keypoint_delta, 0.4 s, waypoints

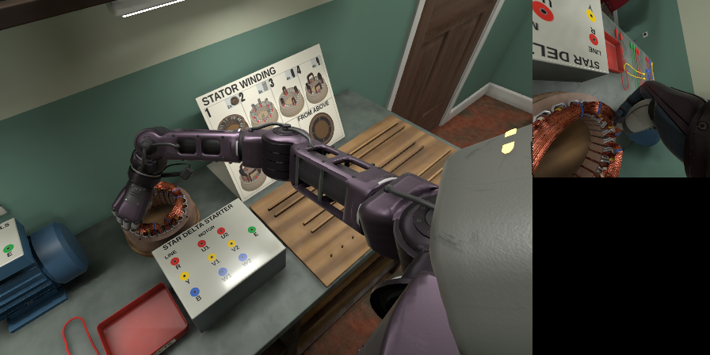R -314 569 389, -36 92 14, -25 5 -97, 0, tips 13 32 104, 14 47 105, 6 37 63, -8 34 56, -18 33 50. Base. Camera 674, -3 74 67, 100 4 0

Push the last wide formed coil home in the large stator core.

R499501501501500501501500501t500500500i500500500m499500500r500500500l500500500
